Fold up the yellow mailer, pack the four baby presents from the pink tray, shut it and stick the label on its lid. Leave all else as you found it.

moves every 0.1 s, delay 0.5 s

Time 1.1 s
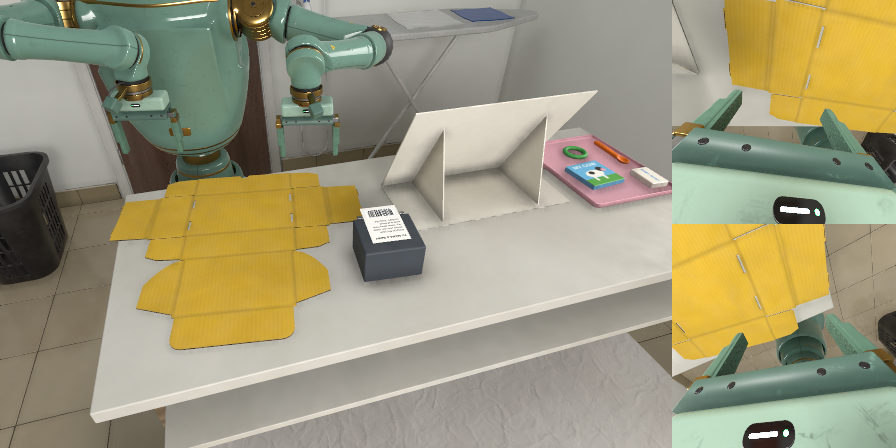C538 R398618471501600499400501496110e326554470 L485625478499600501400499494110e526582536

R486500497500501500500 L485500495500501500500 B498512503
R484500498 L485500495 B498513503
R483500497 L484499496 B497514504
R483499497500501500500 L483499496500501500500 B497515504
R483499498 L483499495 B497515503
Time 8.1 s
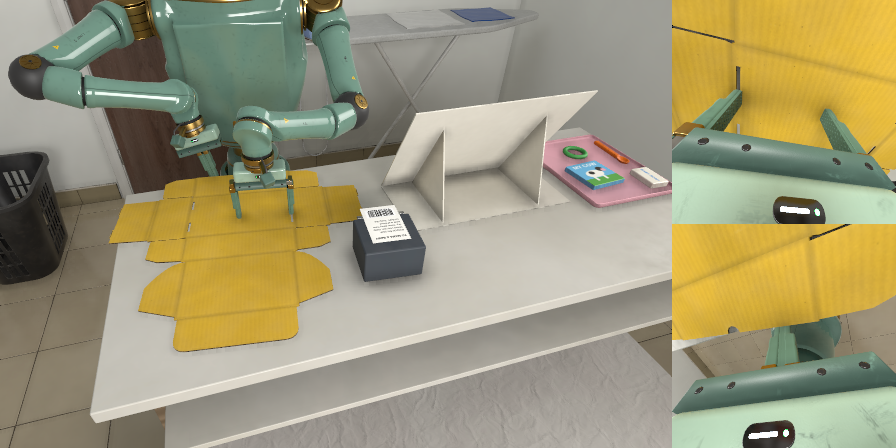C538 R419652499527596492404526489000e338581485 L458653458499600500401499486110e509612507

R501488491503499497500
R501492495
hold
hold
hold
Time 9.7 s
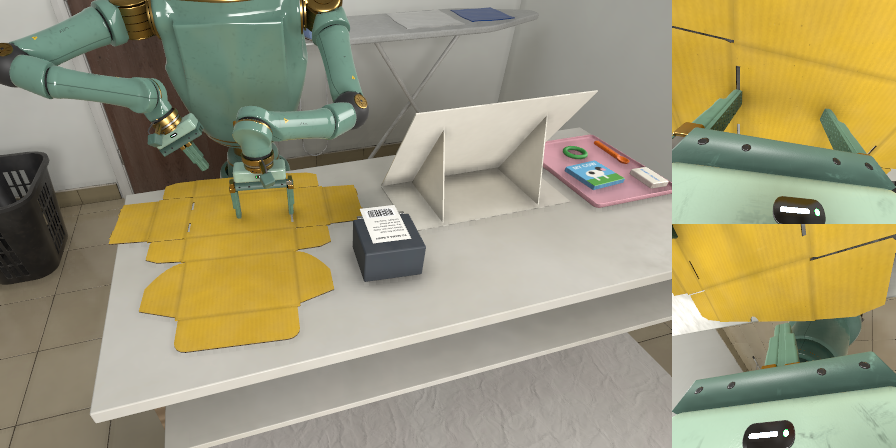C538 R415644496551586500415551487000e316580500 L458653458499600500401499486110e509612507

R497505504498498484500
R499507501492499490500
R500509500485500495500
R501510501483500497500
R502511501483500497500
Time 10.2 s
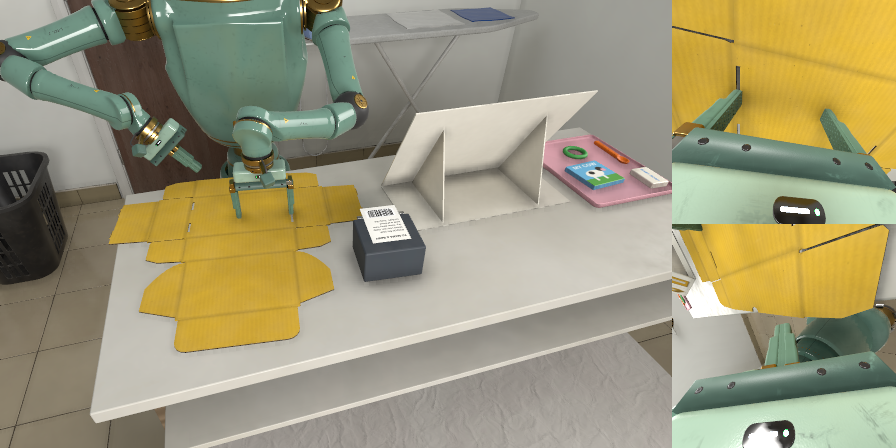C538 R410646498571571501430570483000e307581512 L458653458499600501401499486110e509612507

R502511500483500497500
R501510500483500497500
R501509500484500498500
R502509500484501498500
R502508499485501498500
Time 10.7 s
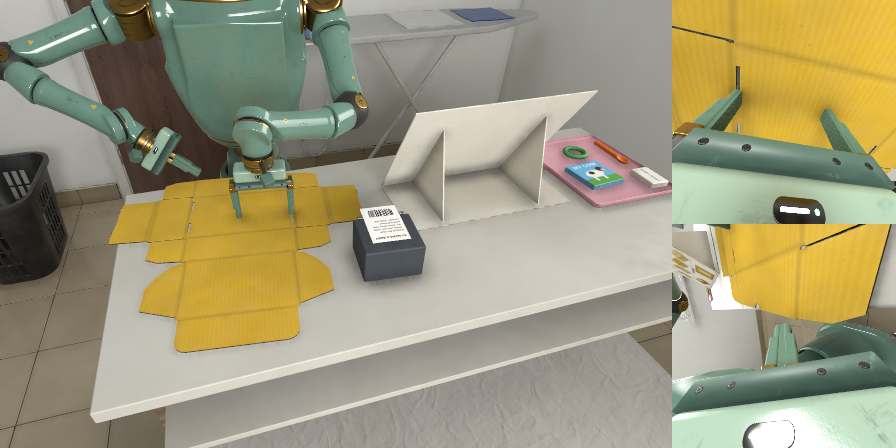C538 R410652500582556489444575465000e304588521 L458653458499600501401499486110e509612507

R500507499486500498500
R501505499487500498500
R502503499488501498500
R502502499489501499500
R501501497490501499500
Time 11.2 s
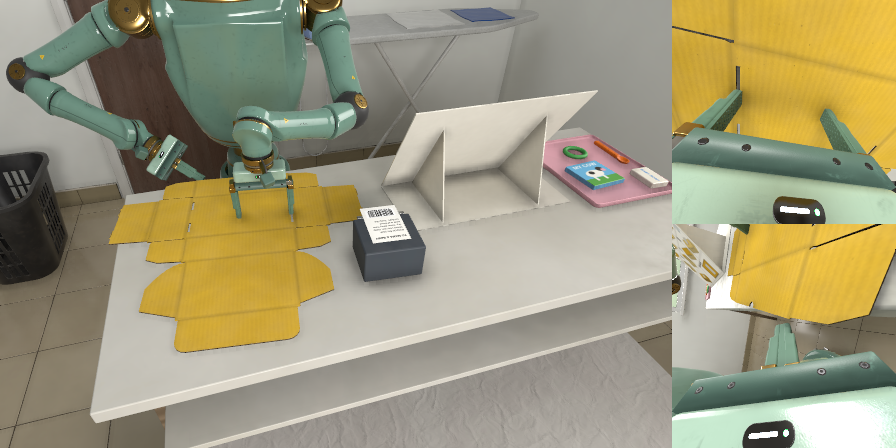C538 R411657500585547475448565444000e303598533 L458653458499600501401499486110e509612507

R502498492493500499500
R503496489497500499500
R502497491
hold
hold
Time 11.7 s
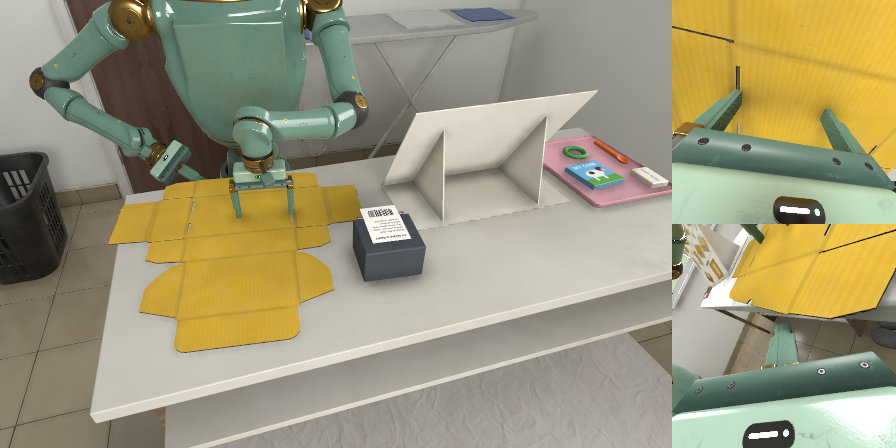C538 R411659500586536464450550429000e306609548 L458653458499600501401499486110e509612507

hold
R501497500502500500500
R501494499504500501500
R502491499506500501500e498495495
R503489499509501501500e498495494
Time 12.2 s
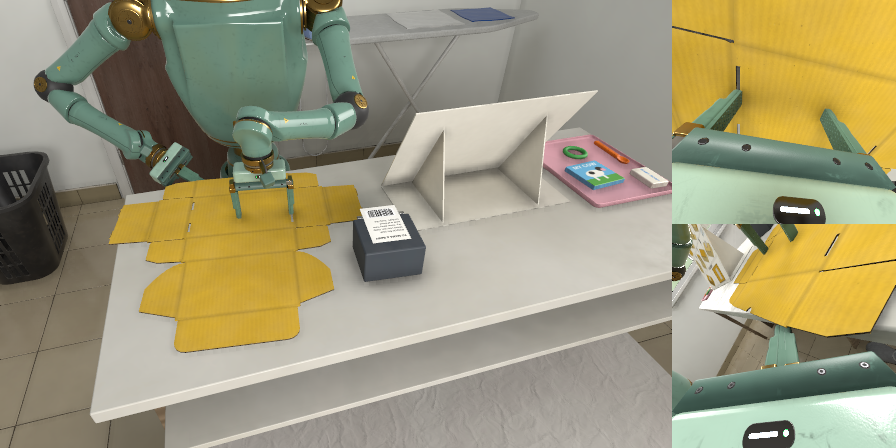C538 R412658496586533462450547427000e307610546 L458653458499600501401499486110e509612507

R504488497511501502500e498494488
R505487495513501503500
R505486494513502504500
R505487494512502504500
R504491495507501502500
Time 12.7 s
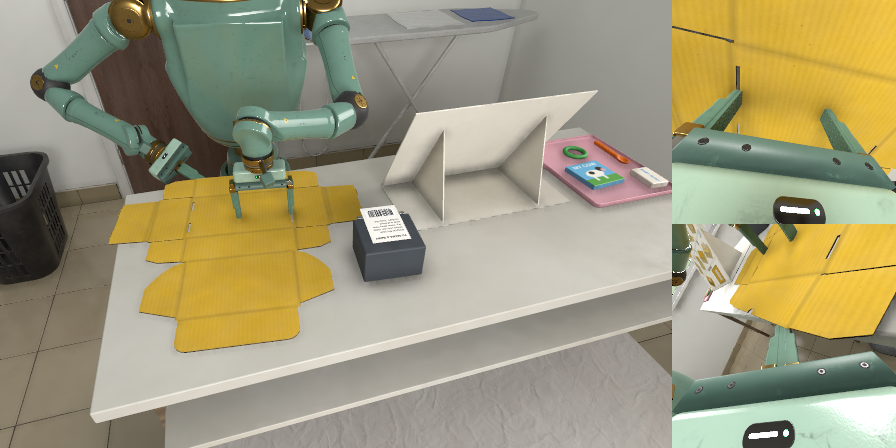C538 R413655496586538465449553432000e306607544 L458653458499600500401499486110e509612507

hold
R501499498500500500500
R501499498
L501506502
hold
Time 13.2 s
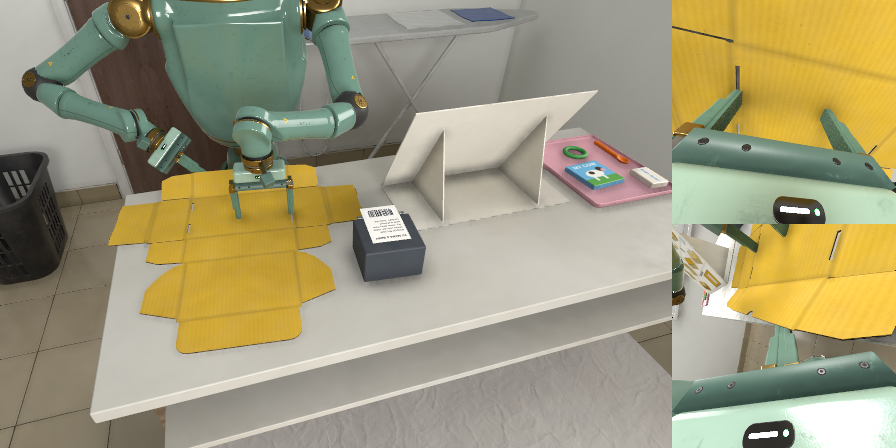C538 R415649495582550472443562446000e306605537 L458653457499600500401499485110e509612507

R501498498500500500500
R501494496504501502500
R501489493508502503500
R502488490511502505500
R503488489512503507500
R504488488512503508500
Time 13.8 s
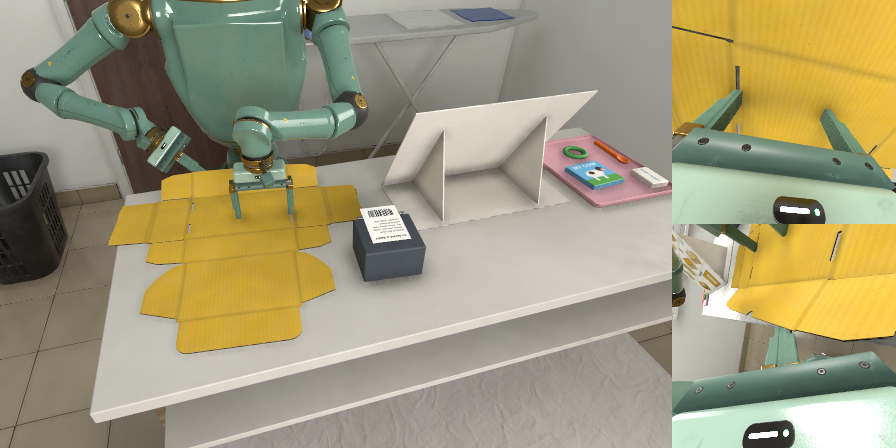C538 R415649495582551473443562446000e306605536 L458653457499600500401499485110e509612507

R506490487512503508500
R506491486512503509500
R505492485512503510500
R504494485512503511500
R504495485512502511500
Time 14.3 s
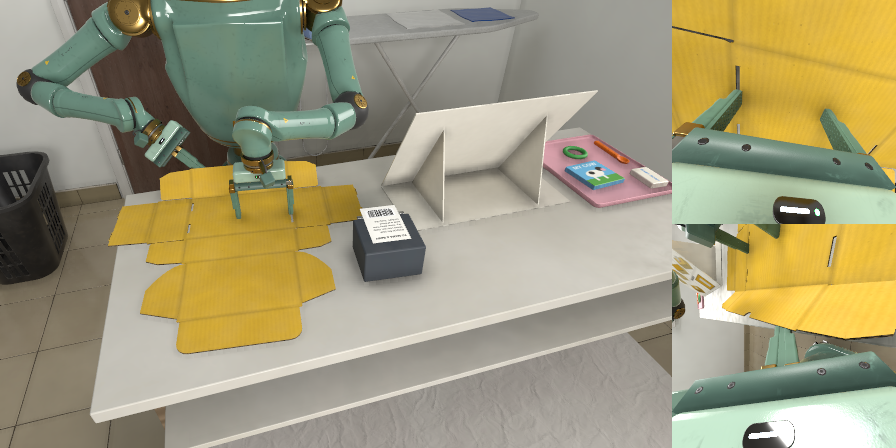C538 R415644492576561480437565459000e308604529 L458653457499600500401499486110e509612507

R504497484512502512500
R504498484511502512500
R500498484508501509500
R496499483504500505500
R496500483
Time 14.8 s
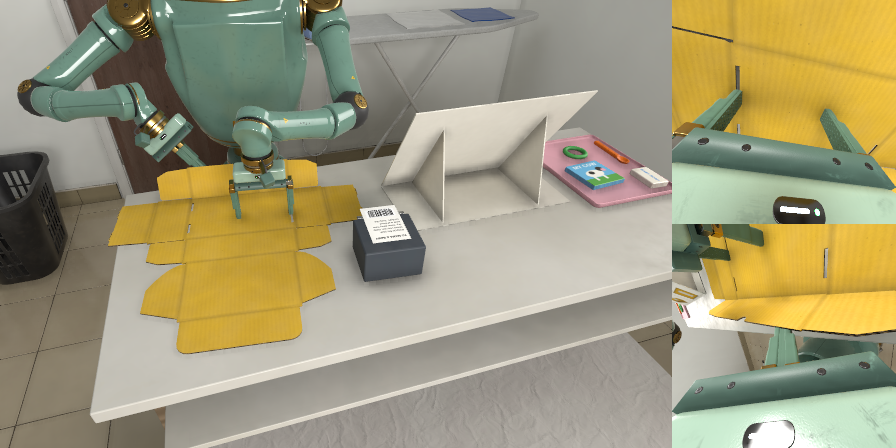C538 R418639485561579494422559479000e319604510 L458653457499600500401499486110e509612507

R500501484500501501500
R502503485
R502504486
R501504490
R500502495
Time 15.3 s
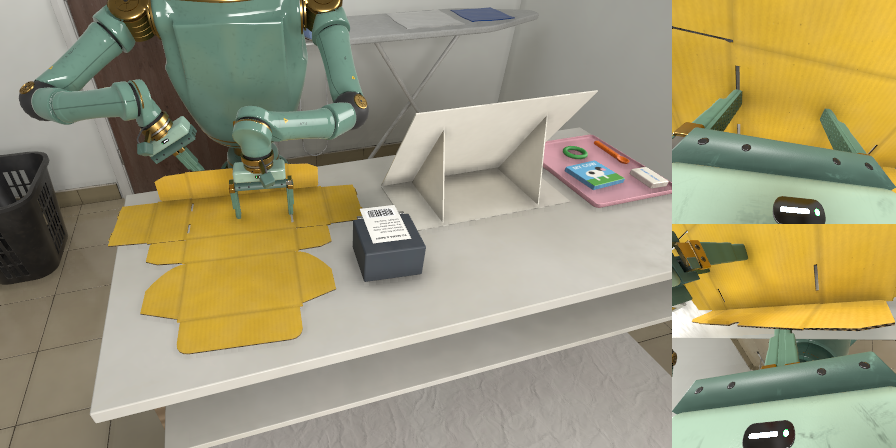C538 R418638478549587506414549488000e326601501 L458653457499600500401499486110e509612507

hold
hold
R499500503
R497499508
R496499512
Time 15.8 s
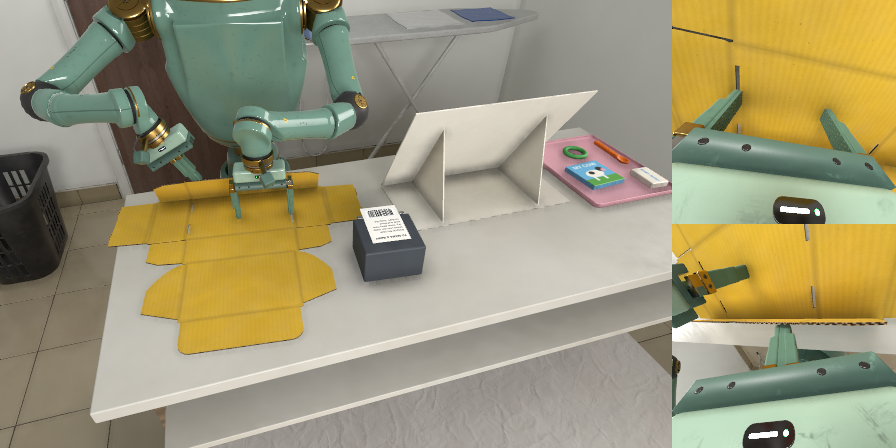C538 R418639472548587507413549488000e329601498 L458653457499600500401499486110e509612507

R495500514
R495500516
R493501515
R493502513
R494502510
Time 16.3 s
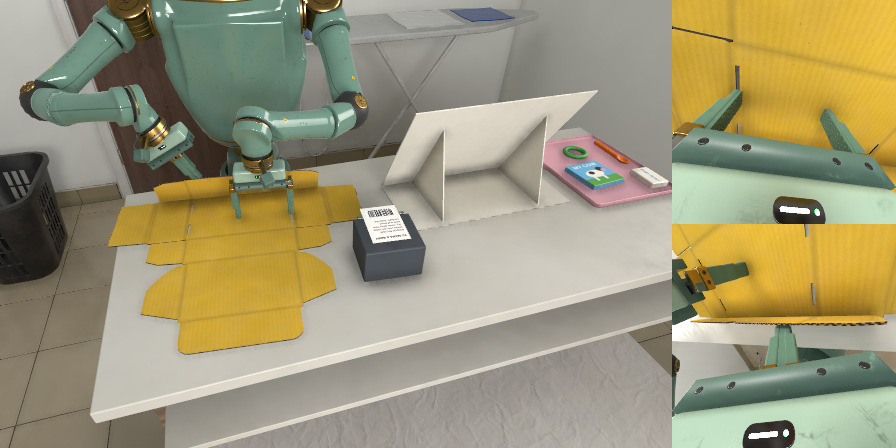C538 R417638474548587506413549488000e327600500 L458653457499600500401499486110e509612507

R497501506
hold
hold
hold
R500501503
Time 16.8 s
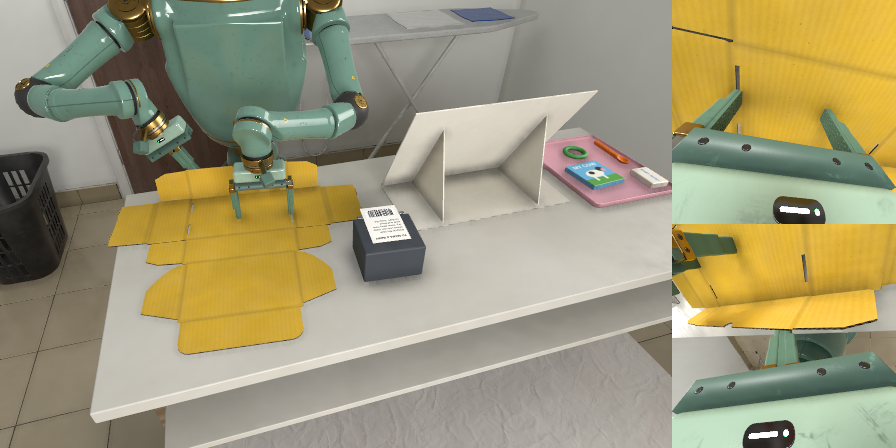C538 R414639483548587506413549488000e322600504 L458653457499600500401499486110e509612507

R499503507
R498504509
R498505510e497505507
R499504509
R499503507
R500502505
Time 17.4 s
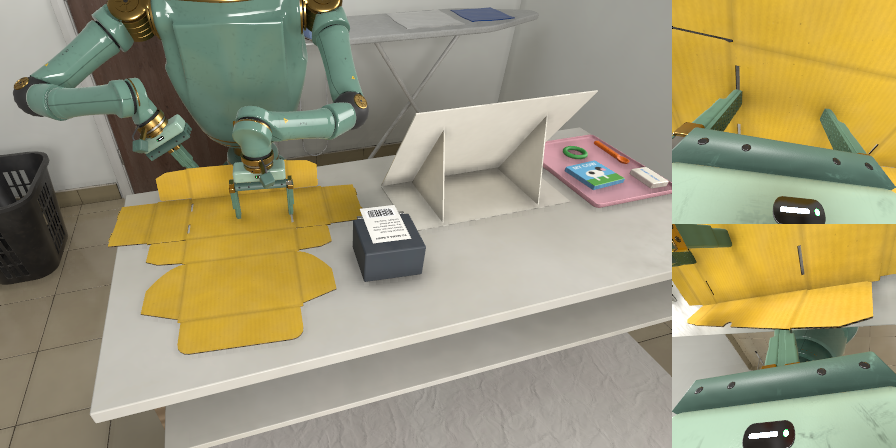C538 R413639485548587506413548488000e321600506 L458653457499600500401499486110e509612507

hold
hold
hold
R505496494500499500500
R509491489
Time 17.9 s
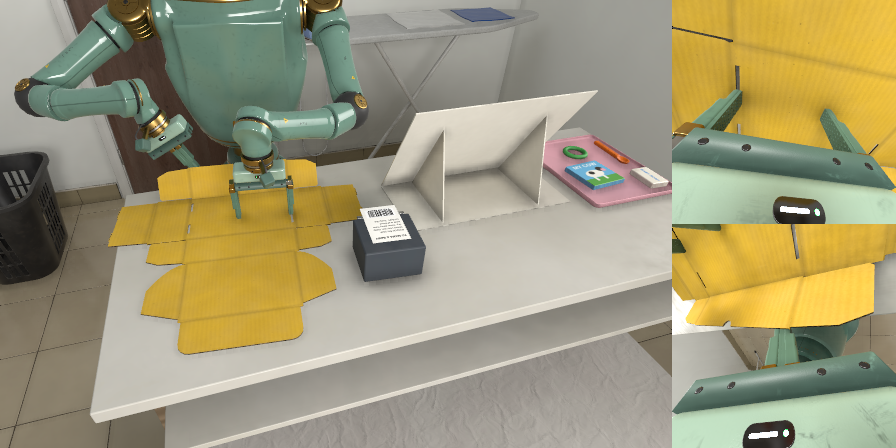C538 R412641489548587506413548488000e319602508 L458653457499600500401499486110e509612507

R508491485
R506493482
R504495479
R504497479
R503500480
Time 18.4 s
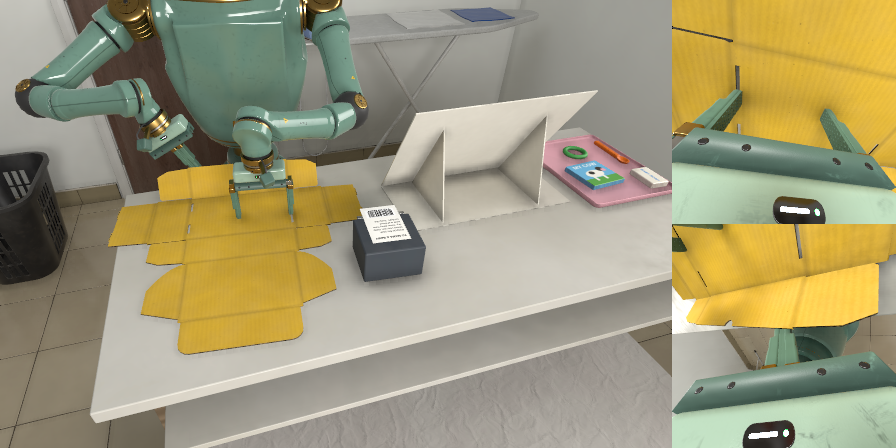C538 R414640488548587506413548488000e320602507 L458653457499600500401499486110e509612507

R503502482
R502504482499500500500
R502506483
R501508485
R501510486
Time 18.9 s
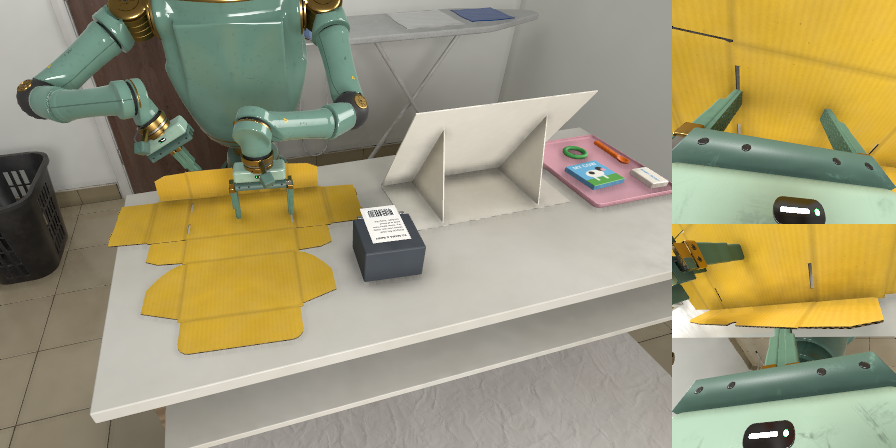C538 R417637478548587507413548488000e325600501 L458653457499600500401499486110e509612507

R501511487
R501512488
R501511491
R501512492
R501513492
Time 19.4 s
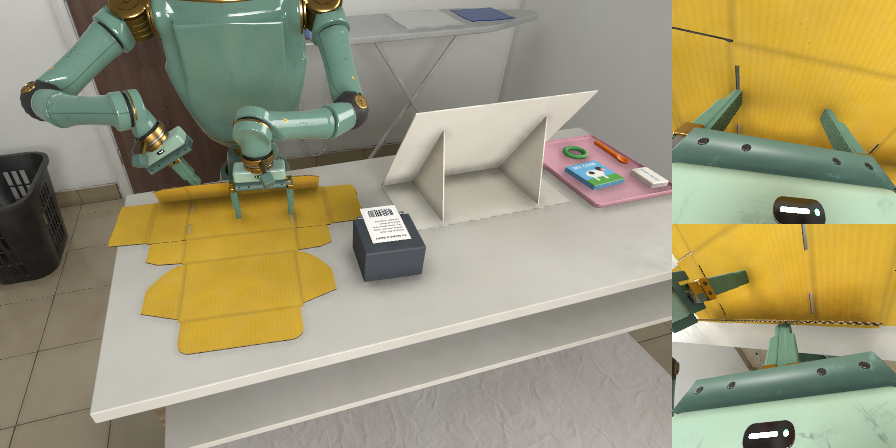C538 R418641469548587507414549487000e329601498 L458653457499600500401499486110e509612507

R501514493
R501513494
hold
hold
hold
